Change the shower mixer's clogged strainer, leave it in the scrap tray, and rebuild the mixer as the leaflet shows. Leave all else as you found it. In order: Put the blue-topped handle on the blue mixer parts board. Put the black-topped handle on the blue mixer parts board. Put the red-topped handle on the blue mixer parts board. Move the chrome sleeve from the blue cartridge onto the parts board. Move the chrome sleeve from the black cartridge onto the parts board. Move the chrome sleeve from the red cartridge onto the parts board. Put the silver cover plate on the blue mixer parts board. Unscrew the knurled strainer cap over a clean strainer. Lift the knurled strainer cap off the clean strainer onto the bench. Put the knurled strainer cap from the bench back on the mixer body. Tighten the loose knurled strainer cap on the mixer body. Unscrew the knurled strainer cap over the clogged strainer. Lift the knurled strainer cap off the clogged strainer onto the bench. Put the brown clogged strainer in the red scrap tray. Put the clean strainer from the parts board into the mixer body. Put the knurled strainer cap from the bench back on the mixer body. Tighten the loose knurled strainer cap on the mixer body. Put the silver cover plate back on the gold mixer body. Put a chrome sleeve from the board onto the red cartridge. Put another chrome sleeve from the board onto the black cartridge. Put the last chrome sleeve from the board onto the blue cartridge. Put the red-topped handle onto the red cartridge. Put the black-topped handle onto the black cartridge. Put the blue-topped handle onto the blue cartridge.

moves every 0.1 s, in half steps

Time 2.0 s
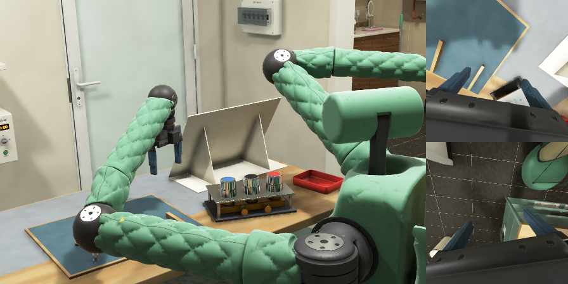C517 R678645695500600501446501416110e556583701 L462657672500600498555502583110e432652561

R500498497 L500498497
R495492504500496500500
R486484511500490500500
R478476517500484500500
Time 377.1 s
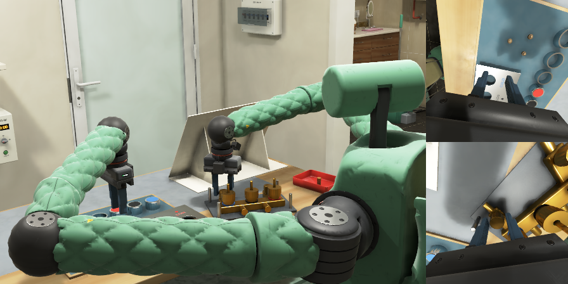C517 R506684678498600499595501468037e615613741 L434666612502600499442502581038e424625487

R502498499500482500500
R502498499500466500500
R503498498500446500500e490506500
R503498498500428500500
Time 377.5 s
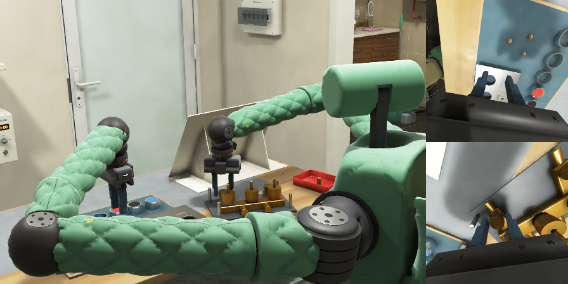C517 R506684678499600499600501491037e615614741 L434666612502600499442502581038e424625487

R500498497500414500500
R500498497500406500500e490512500
R502496499500400500500
R502496499500400500500e491510502
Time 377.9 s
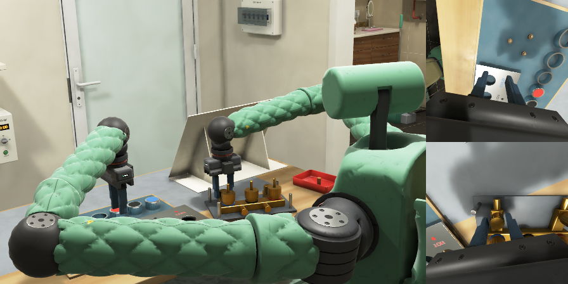C517 R507684678500600498584501554037e615616742 L434666612502600499442502581038e424626487

R502496499500400500500
R503498498500400500500e491510502
R503500498500400500500
R500496497498400501500e491510502
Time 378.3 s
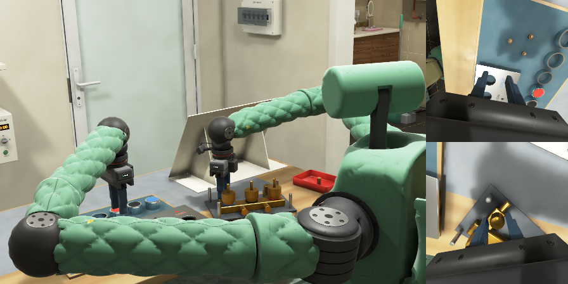C517 R507684679501600499527501596037e614617742 L434666612502600499442502581038e424626487

R500496497498398501500
R502496499501398502500
R502500499501400502500e491512502
R500498500500400500500
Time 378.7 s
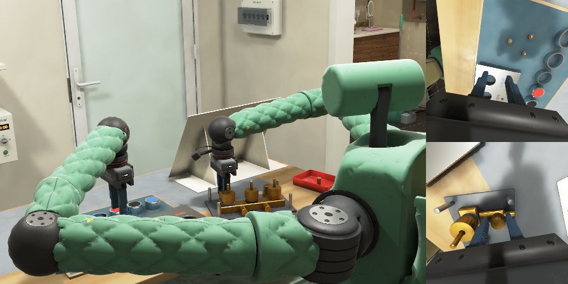C517 R507684679501600499456501590037e615619743 L434666612502600499442502581038e424625487

R502496499500400500500
R502498499500400500500e492512499
R500496497500400500500
R500496497500400500500e490508500
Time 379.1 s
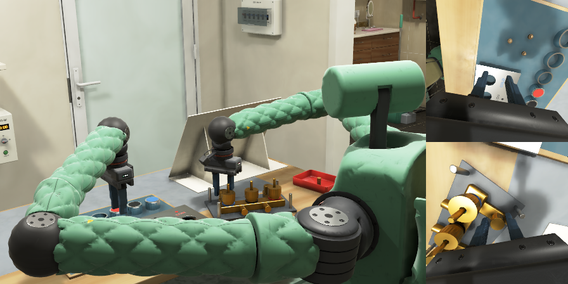C517 R506684680502600500408501538037e615621743 L434666612502600499442502581038e424626487

R500494497500398500500
R502498499500400500500
R502498499500398500500e490512500
R502496499500400500500
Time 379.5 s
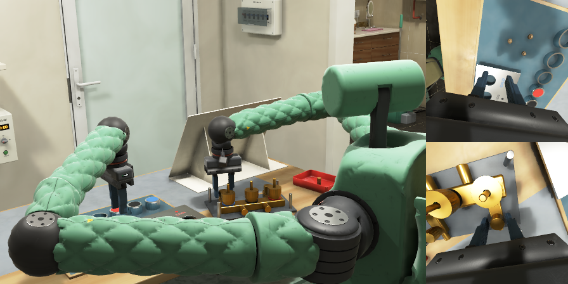C517 R505684680501600501406501466037e615622743 L434666612502600499442502581038e424625487

R500496497500400500500e490508500
R503498498500400500500
R503498498500400500500e490508500
R502498499500402500500
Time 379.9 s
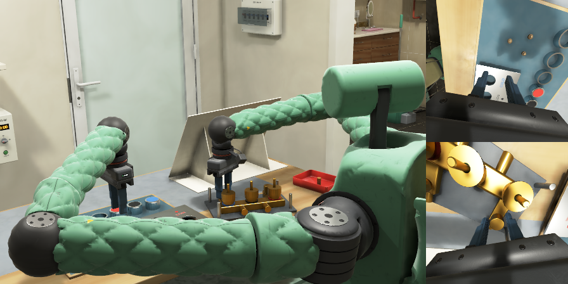C517 R505684679500600501452501412037e615624743 L434666612502600499442502581038e424625487

R502498499500408500500
R502498499500418500500e490508500
R500496497501434502500
R500496497501454502500
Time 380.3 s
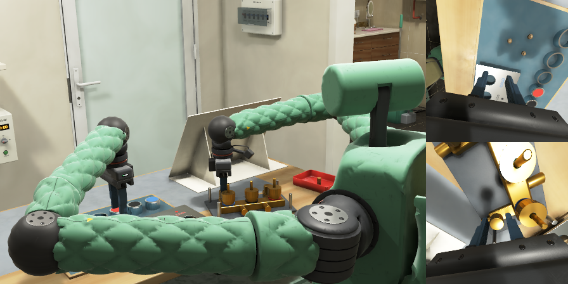C517 R505684678499600501509501400037e615624743 L434665612502600499442502581038e424625487

R502498499500476500500
R500498500500492500500
hold
R500496497500500500463
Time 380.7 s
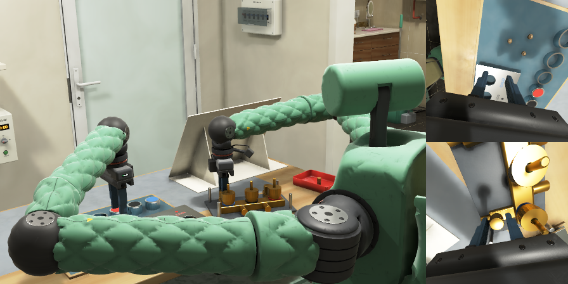C517 R505684678498600501520501402037e615625743 L434666612502600499442502581038e424625487

hold
hold
hold
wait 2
R503498498500512500500
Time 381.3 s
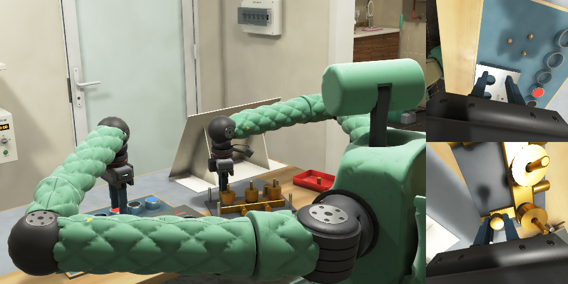C517 R505684678499600501520501402027e615625743 L434666612502600499442502581038e424625487

R503498498500526500500
R502498496500540500500
R502498496500552500500e489496499
R502498496500562500500
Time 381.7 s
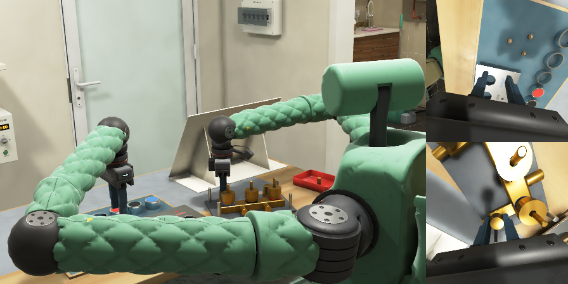C517 R505684679499600501494501400027e615624743 L434666612502600499442502581038e424625487

R502498496500568500500
R502498496500572500500
R502498496500572500500e490496497
R502498496500570500500
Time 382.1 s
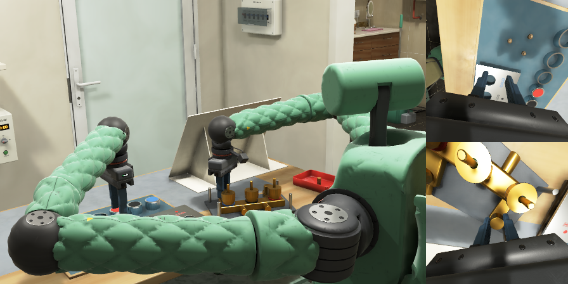C517 R505684679500600502447501415027e615623743 L434666612502600499442502581038e424625487

R502498496500572500500
R503498498500572500500
R502498499500572500500e490496497
R502498499500572500500
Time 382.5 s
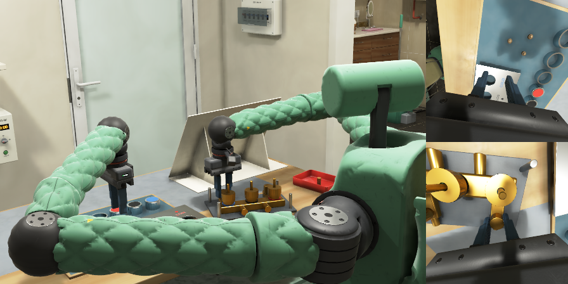C517 R505684680500600502412501452027e615622743 L434666612502600499442502581038e424625487

R500498497500572500500
R502498496500572500500e489496499
R502498496500572500500
R502498496500572500500
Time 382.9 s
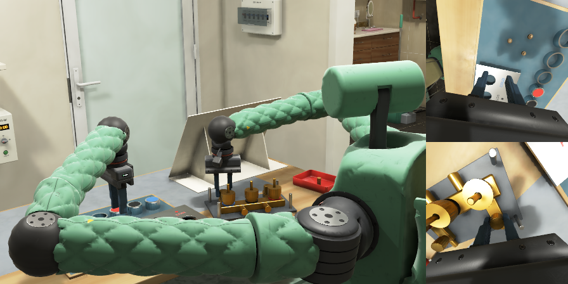C517 R506684680501600501400501501027e615621743 L434666612502600499442502581038e424625487

R502498496500570500500
R502498496500570500500e489496499
R502498496500570500500
R502498496500572500500
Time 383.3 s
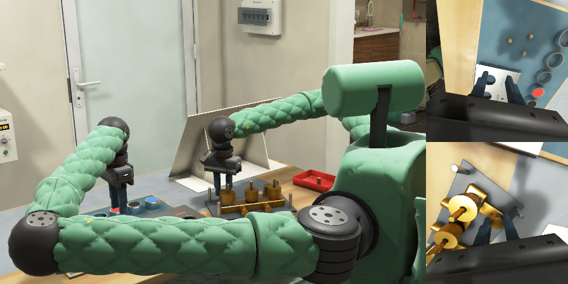C517 R506684680501600501413501550027e615620743 L434665612502600499442502581038e424625487

R502498496500572500500e492498499
R503498498500572500500
R503498498500568500500
R503498498500554500500
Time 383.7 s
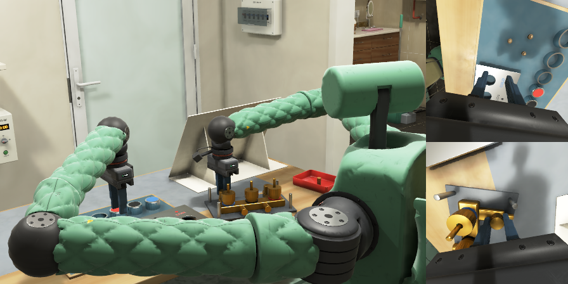C517 R507684680502600500448501586027e615619742 L434666612502600499442502581038e424625487

R502498496500536500500
R502498496500526500500e492496499
R502498496500524500500
R503498498500524500500
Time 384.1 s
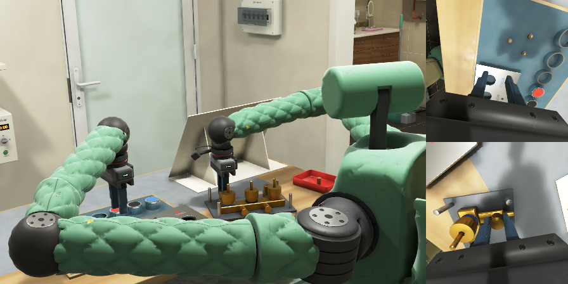C517 R507684680501600499468501595027e615618742 L434666612502600499442502581038e424626487

R503498498500524500500
R503498498500524500500
R503498498500524500500
R503498498500526500500
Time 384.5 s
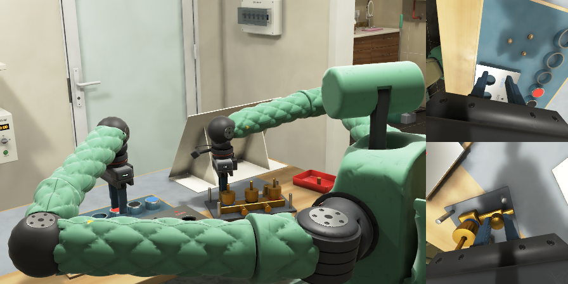C517 R507684679501600499485501599027e615618742 L434666612502600499442502581038e424626487

R503498498500524500500
R503498498500524500500
R503498498500524500500
R502498499500498500500
